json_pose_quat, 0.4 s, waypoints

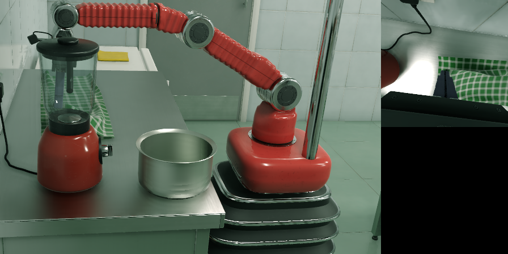R 771 122 109, 8 2 -100, 0 -100 -2, 2. Camera 690 1697 693, -19 -90 -38, -98 18 7
{"arm": {"position": [0.771, 0.122, 0.109], "rotation": [0.009, -0.999, 0.001, -0.040], "gripper": 0.002}}

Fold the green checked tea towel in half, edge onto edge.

{"arm": {"position": [0.788, 0.127, 0.074], "rotation": [0.008, -0.998, -0.014, -0.055], "gripper": 0.000}}
